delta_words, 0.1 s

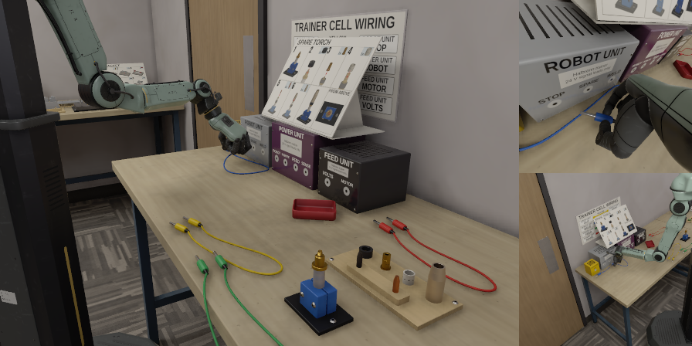R -90 395 1397, 1 95 31, 87 14 -47, 2, tips 22 40 128, 26 67 130, 8 54 76, -14 52 68. Base. Camera 430, 0 32 95, 100 1 0

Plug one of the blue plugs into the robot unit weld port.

R right 11 up 1 near 18 tipnear 1 cw 9 close 2t502516492i501486492m500500500r500500500 B500500500
